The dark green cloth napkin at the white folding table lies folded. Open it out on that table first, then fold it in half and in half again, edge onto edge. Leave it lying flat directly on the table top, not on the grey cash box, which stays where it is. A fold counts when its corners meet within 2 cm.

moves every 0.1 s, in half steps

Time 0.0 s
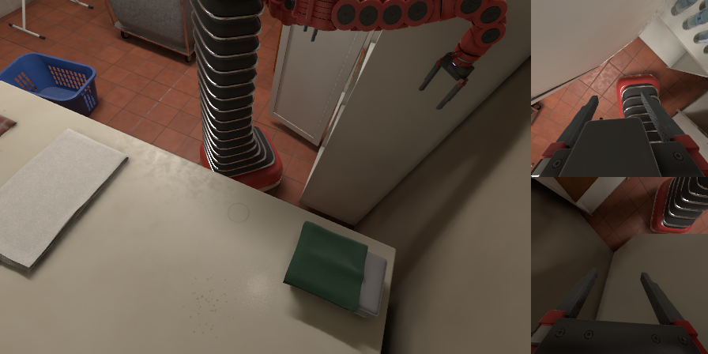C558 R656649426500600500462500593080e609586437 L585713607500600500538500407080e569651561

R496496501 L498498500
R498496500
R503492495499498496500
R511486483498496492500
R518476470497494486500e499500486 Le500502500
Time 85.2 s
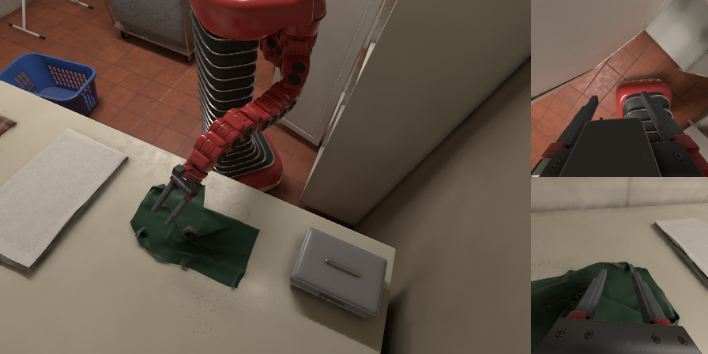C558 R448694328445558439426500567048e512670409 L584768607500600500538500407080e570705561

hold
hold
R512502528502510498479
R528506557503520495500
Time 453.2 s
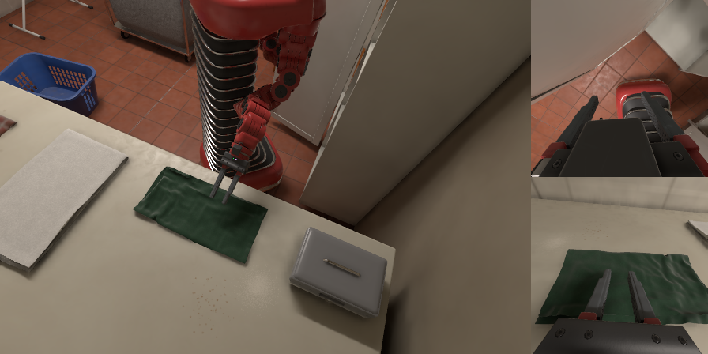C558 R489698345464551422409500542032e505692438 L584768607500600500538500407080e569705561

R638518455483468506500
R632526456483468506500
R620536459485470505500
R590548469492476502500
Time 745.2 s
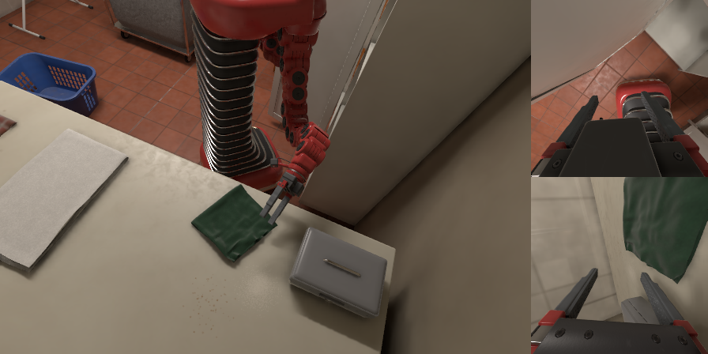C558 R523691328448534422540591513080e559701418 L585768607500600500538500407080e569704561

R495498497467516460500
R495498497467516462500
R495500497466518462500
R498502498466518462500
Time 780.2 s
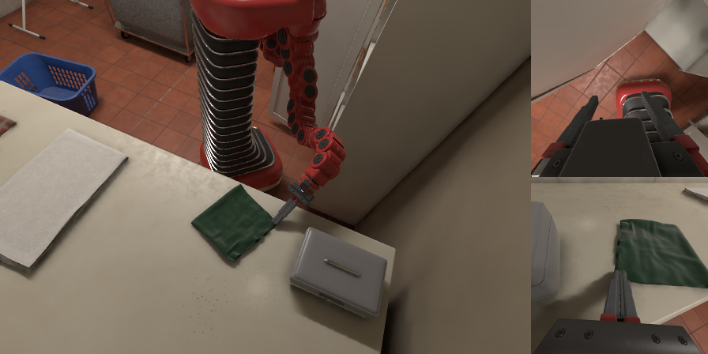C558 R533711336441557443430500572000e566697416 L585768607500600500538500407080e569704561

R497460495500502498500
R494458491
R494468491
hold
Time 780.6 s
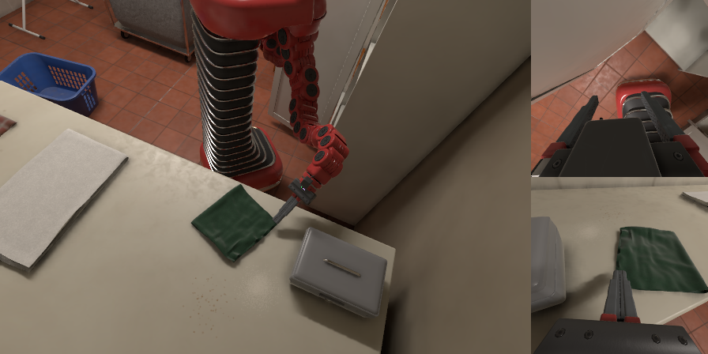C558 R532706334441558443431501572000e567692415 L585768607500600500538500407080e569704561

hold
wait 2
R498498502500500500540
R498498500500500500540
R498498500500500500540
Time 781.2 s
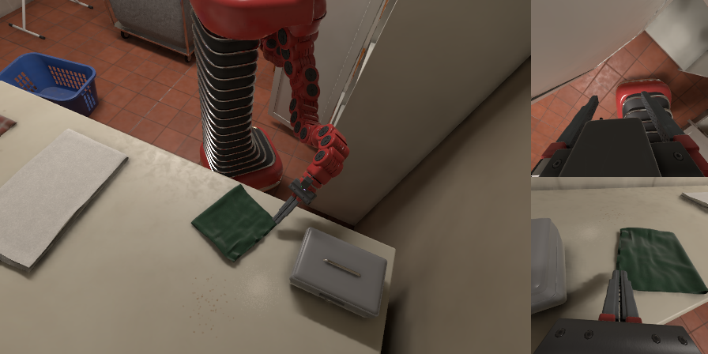C558 R532706334441558443431500572009e567692414 L585768607500600500538500407080e569704561

R498498500500500500540
R498498500500500500530
hold
hold
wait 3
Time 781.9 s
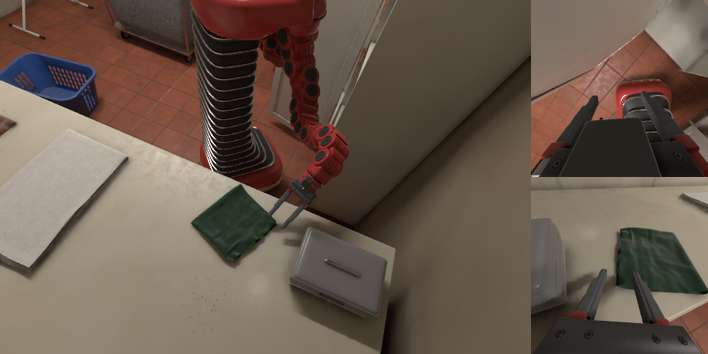C558 R532706334441558443431500572047e567692414 L585768607500600500538500407080e569704561

R508500517495498505500
R517500533488498513500
R526506546483498518500
R528508547480500521500
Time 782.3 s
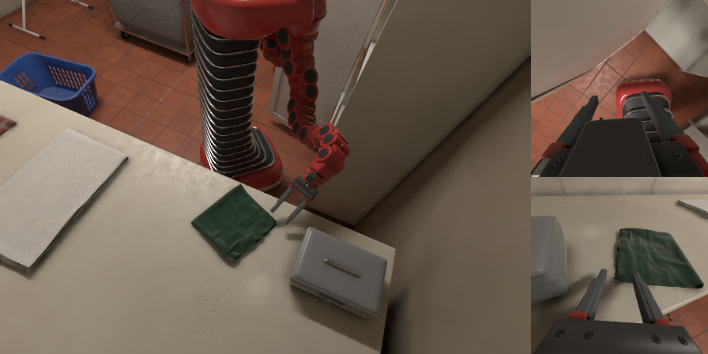C558 R535706338438551440430500572047e568697418 L585768607500600500538500407080e569704561

R527516543480500521500
R524518536482500520500
R516516527487500515500
hold
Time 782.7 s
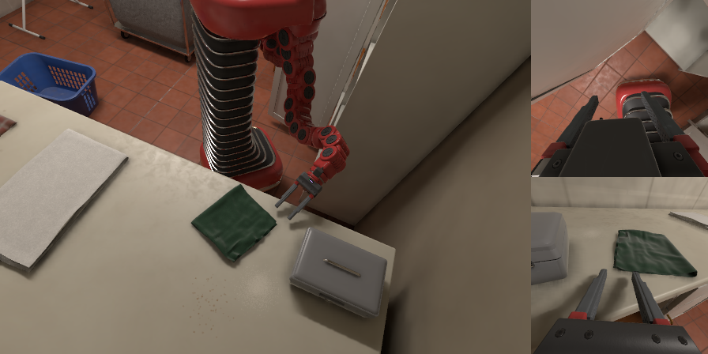C558 R539709343434540436430500571047e569707426 L585768607500600500538500407080e569704561

hold
hold
hold
hold
R483484485503500495524
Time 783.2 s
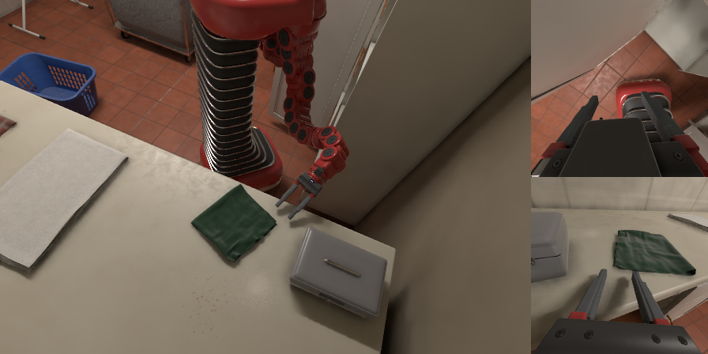C558 R539709344434538435430500572047e569709427 L585768607500600500538500407080e569704561

R463470471508500490500
R443456455514500489500
R430454447518498490500
R421460443524492497500
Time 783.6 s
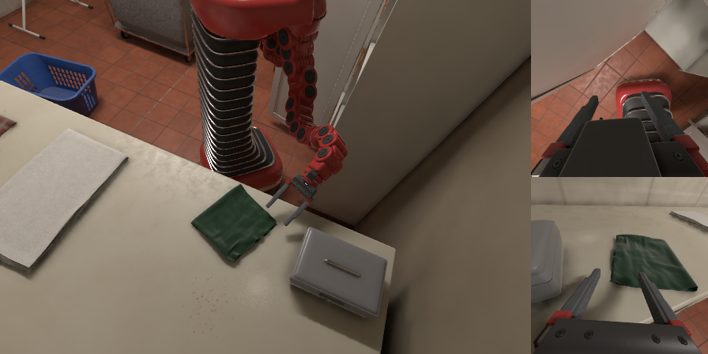C558 R531704337435546439430498572071e566701421 L585768607500600500538500407080e569704561

R414468442527486504500
R408478444533480510500
R411486447531478512500
R426506458524482509500e460464465
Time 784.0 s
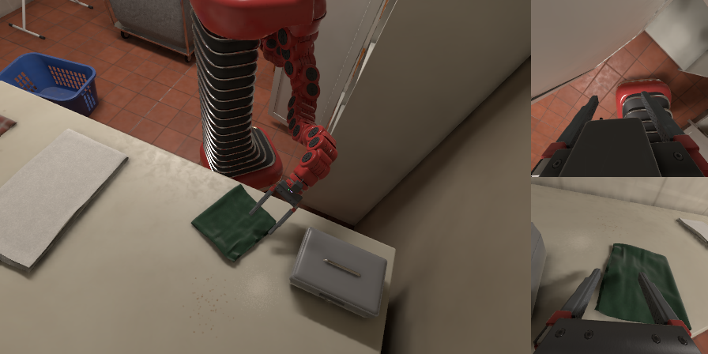C558 R518701329438553442425483564071e560689413 L585768607500600500538500407080e569704561

R447520470516488507500e471492478
R468522484
R484516491502496502500
hold
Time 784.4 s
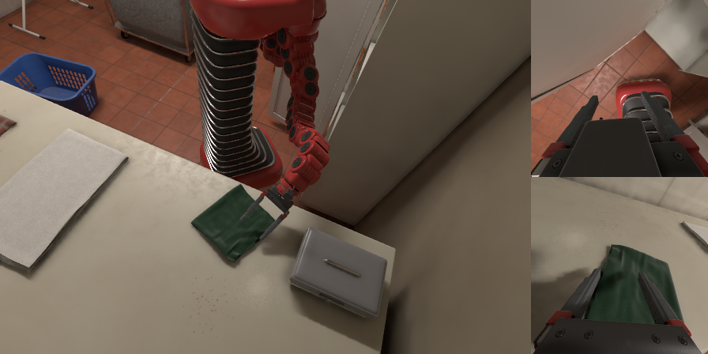C558 R513704326439555443423478560071e556688410 L585768607500600500538500407080e569704561

hold
R498498500
hold
R498500500
R496506501
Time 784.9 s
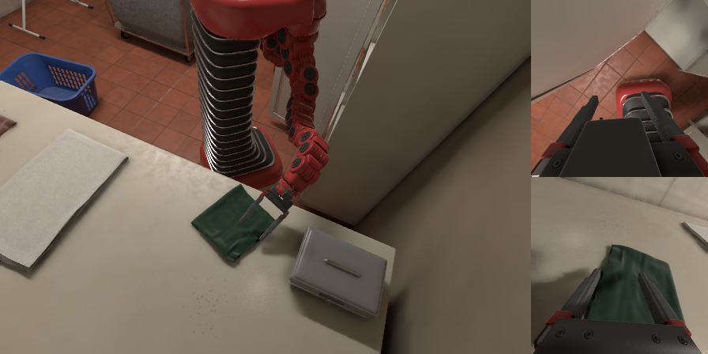C558 R513705326439554442423478560071e556689410 L585768607500600500538500407080e569704561

R495516503500498500500
R495522503
R496524503
R498516502
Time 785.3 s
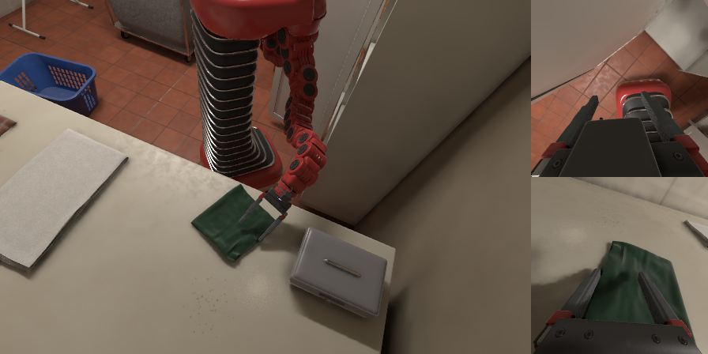C558 R513708326440554442423478559071e555691411 L585768607500600500538500407080e569704561

R498508502
hold
hold
hold
R501498504
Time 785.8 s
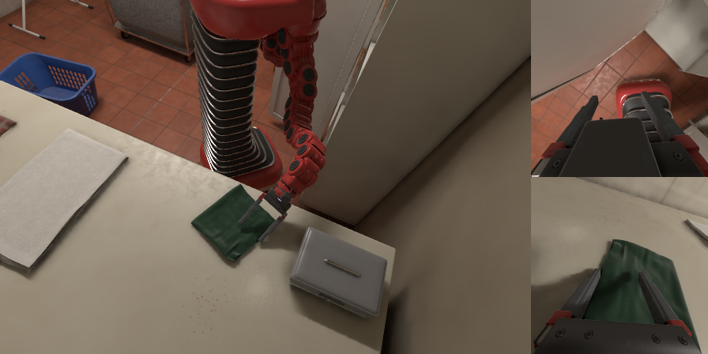C558 R513709326440554442423478559071e555692411 L585768607500600500538500407080e569704561

R506498509
R511498512
R511498512
R508498509500502498500
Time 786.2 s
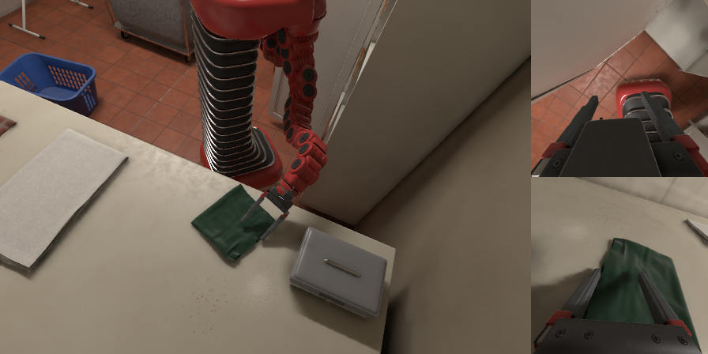C558 R514709328440554441422478559071e555693412 L585768607500600500538500407080e569704561

R503500505
hold
R498500502500500500500
hold
hold
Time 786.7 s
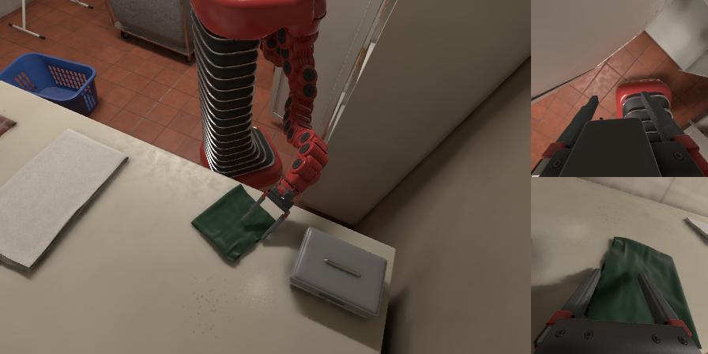C558 R515709328440555442423479560071e555693412 L585768607500600500538500407080e569704561

R501500506
R504500511
R510500516
R512500518
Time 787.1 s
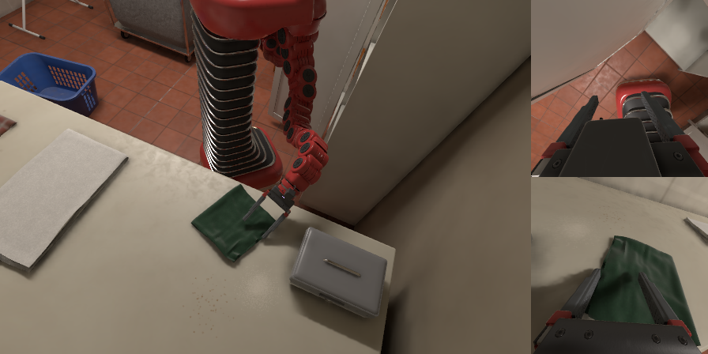C558 R516709329440554442423479560071e555694413 L585768607500600500538500407080e569704561

R514500518
R513498516
R508498511
hold
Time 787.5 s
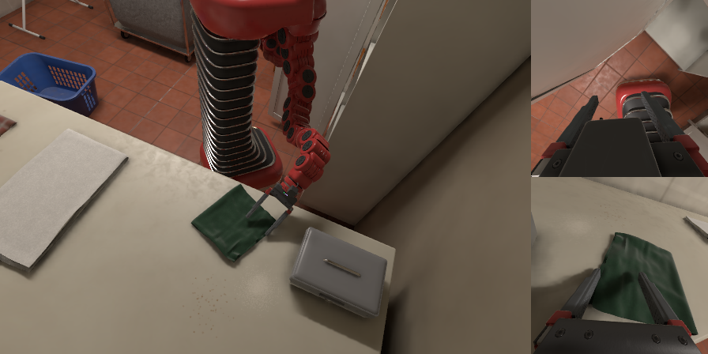C558 R518710331440554442423479560071e556696415 L585768607500600500538500407080e569704561

hold
hold
R503498504
R506498509500500502500
R510498510
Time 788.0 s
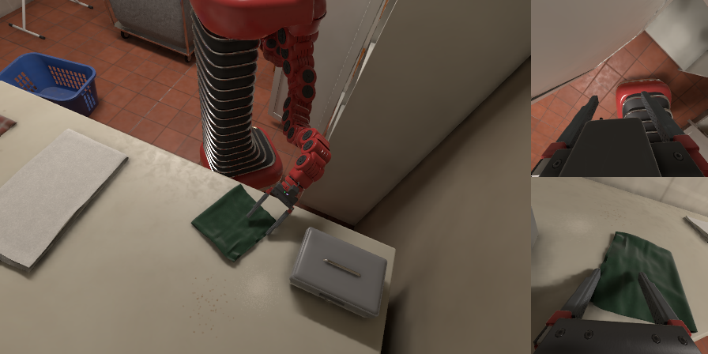C558 R519710332440554442423478560071e556696415 L585768607500600500538500407080e569704561

R511498512
R511498512
R509498512
R506498511
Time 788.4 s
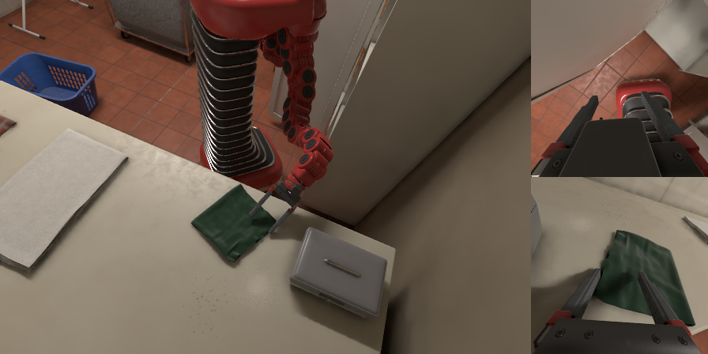C558 R521710334439554442423478560071e557697416 L585768607500600500538500407080e569704561

hold
hold
hold
hold
R506484501499502494500
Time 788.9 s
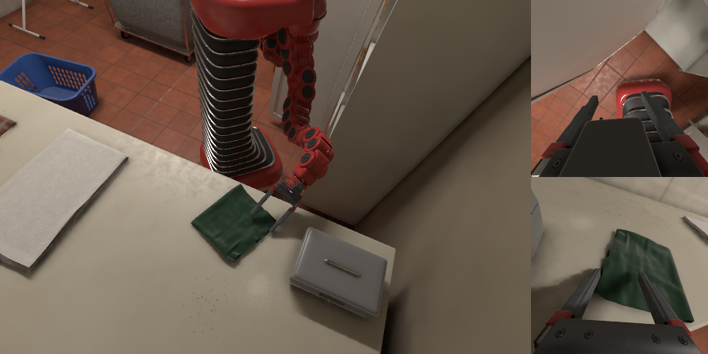C558 R521710334439554442423478560071e557697417 L585768607500600500538500407080e569704561

R516472501496506491500
R533470501488512482500
R545476499483518477500
R551484498480522474500
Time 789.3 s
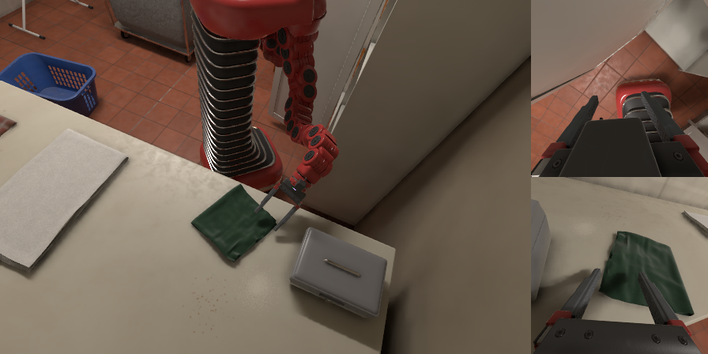C558 R525706334440556442425486564071e561694415 L585768607500600500538500407080e569704561

R551490498483520475500
R535494499488516482500
hold
R507498503
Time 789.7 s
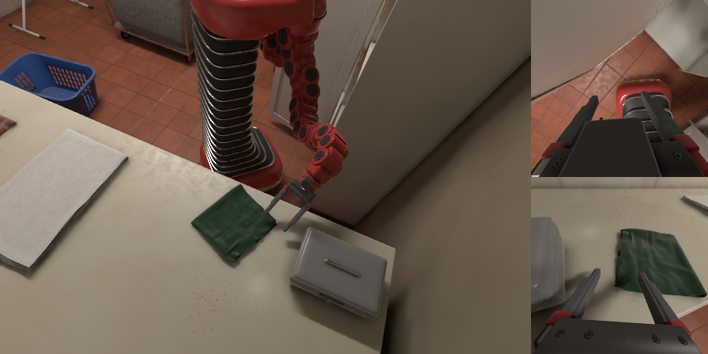C558 R532705334441557443430498571071e567691414 L585768607500600500538500407080e569704561

hold
hold
hold
R507500515493500506500
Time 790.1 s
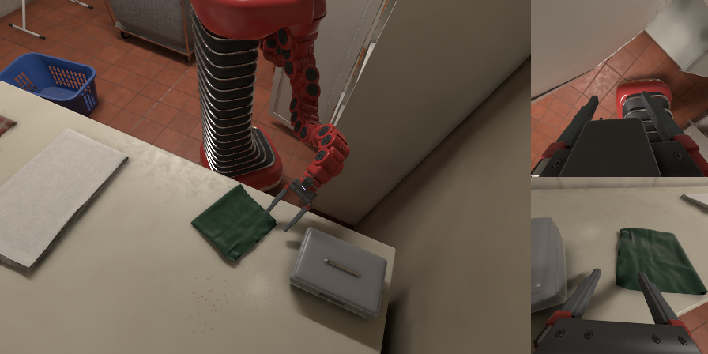C558 R532705334441558443431500572071e567691414 L585768607500600500538500407080e569704561

R516502529486500511500
R525508542481500516500
R528510545477500519500
R525518544480500521500
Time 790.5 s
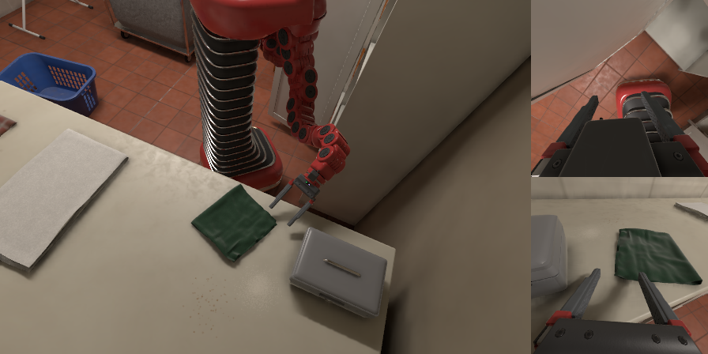C558 R536707340437547439430501572071e568699420 L585768607500600500538500407080e569704561

R524520538480500521500
R516518527
R509510514
hold
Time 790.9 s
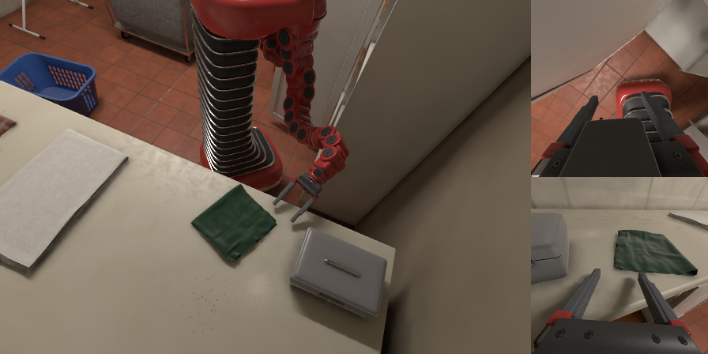C558 R539709344434538435430501572071e568708427 L585768607500600500538500407080e569704561

R500500502498500502500
hold
hold
R489478496491504488510
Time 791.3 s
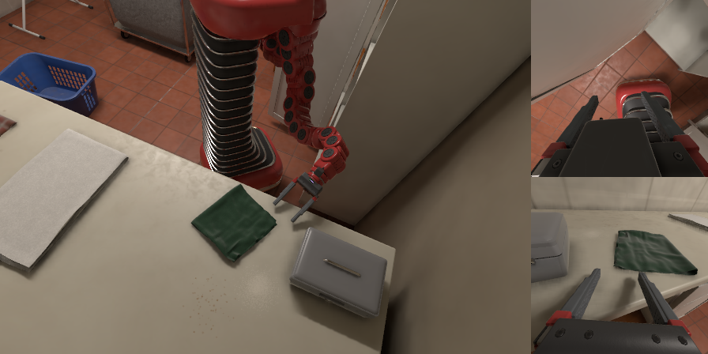C558 R539709344434537435430500572071e569709428 L585768607500600500538500407080e569704561

R481458490482508473500e497478484
R472444481474512463500
R466442476469512459500
R466450476467514460500
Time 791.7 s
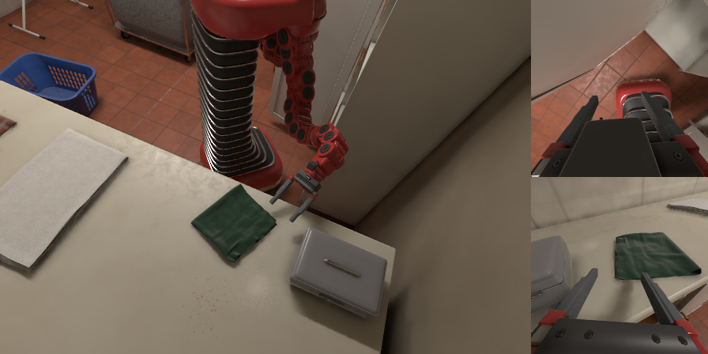C558 R536702341437540434436522574080e568705424 L585768607500600500538500407080e569704561

R473460477467514460500
R476470481467514460500
R478476482467514460500
R477476480467514458500
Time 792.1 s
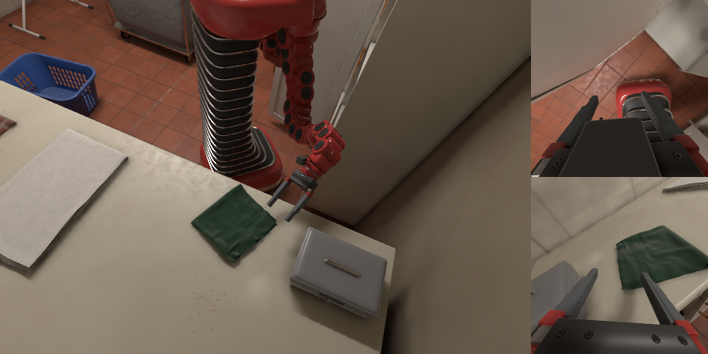C558 R532698338440542431449547573080e565701421 L585768607500600500538500407080e569704561

R476476481467514458500
R475478479467514458500
R475478479467516460500
R477480480467516460500
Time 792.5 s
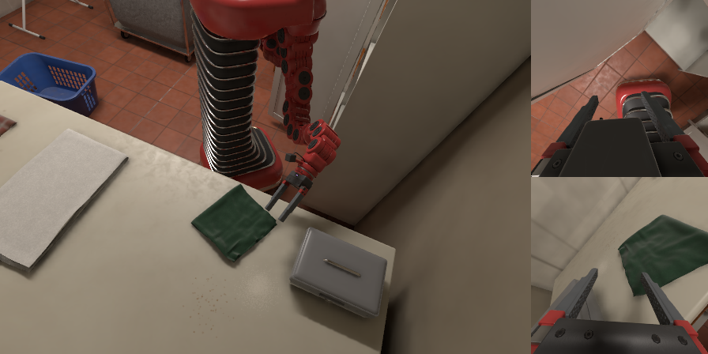C558 R529695334444542429467568566080e562699419 L585768607500600500538500407080e569704561

R478480482467516460500
R478482482467514460500
R480484484467514460500
R483486485467514460500
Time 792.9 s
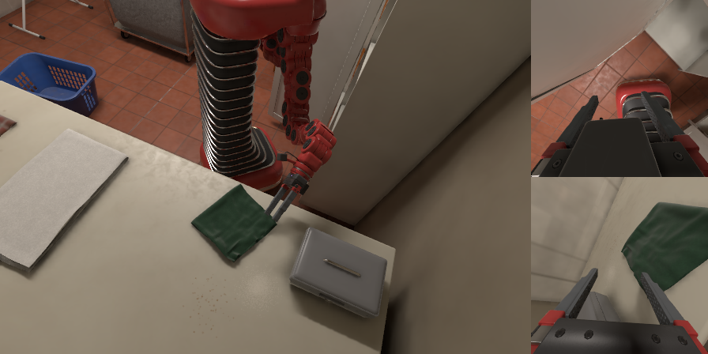C558 R526692332447541426488583554080e560698418 L585768607500600500538500407080e569704561

R483488487467516460500
R487490488467516460500
R488492490467518460500
R488494492467518460500e505508503
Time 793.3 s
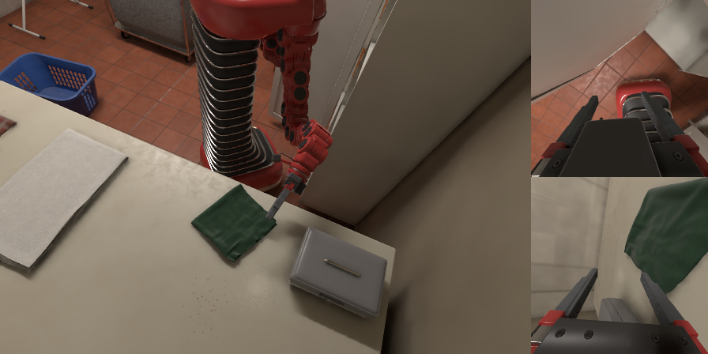C558 R524691330448539424511591539080e559698418 L585768607500600500538500407080e569704561

R491494494467516460500e507508503
R491494494466516462500
R493494495466516462500
R495498495467518462500
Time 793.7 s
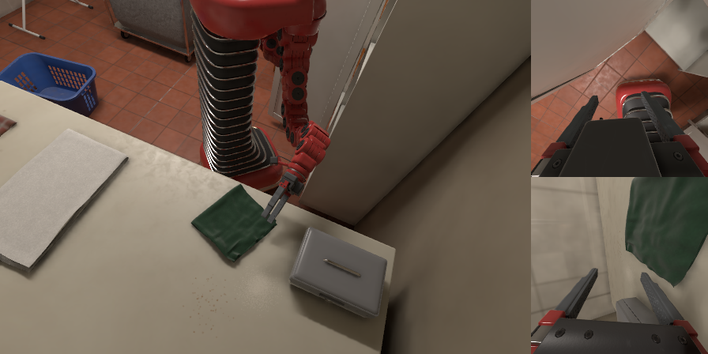C558 R524691329449536422530593523080e560700418 L585768607500600500538500407080e569704561

R495498497467518460500
R495498497467518460500
R495498497465516460500
R495498497466516462500
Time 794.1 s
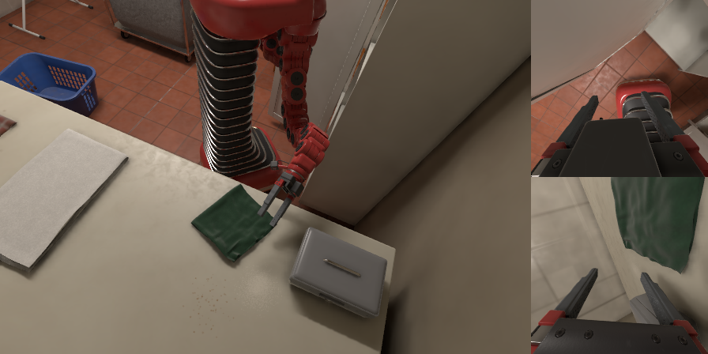C558 R523691328449532421552585501080e561701419 L585768607500600500538500407080e569704561

R495500497466518462500
R496502499467518460500
R498502498467518460500
R498502498465516460500
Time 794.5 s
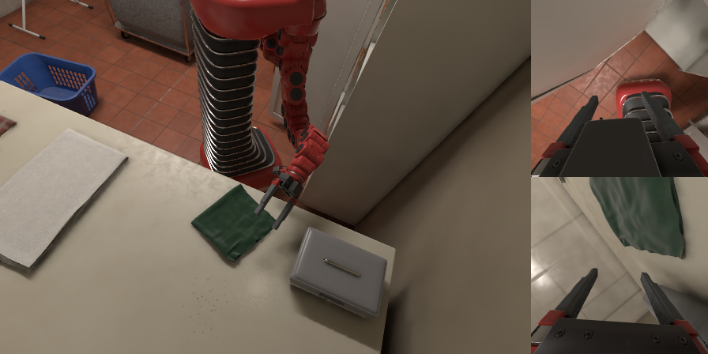C558 R523691327447529420568571481080e561703420 L585768607500600500538500407080e569704561

R496504499466516462500
R498506500466516462500
R498508500467518462500
R500508502467518462500
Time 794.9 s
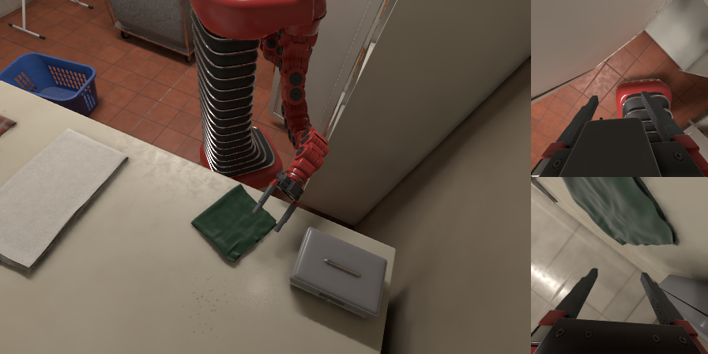C558 R523693327445525420577552463080e563705421 L585768607500600500538500407080e569704561

R498510502466518462500
R498510502466516462500
R498512502465516460500
R498512502467516460500
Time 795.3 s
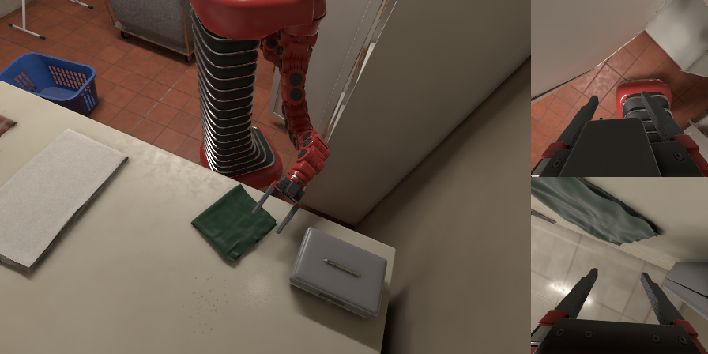C558 R523694327443522421582527449080e564708422 L585768607500600500538500407080e569704561

R498510502467516462500
R498506500476512472500
R498502500
hold
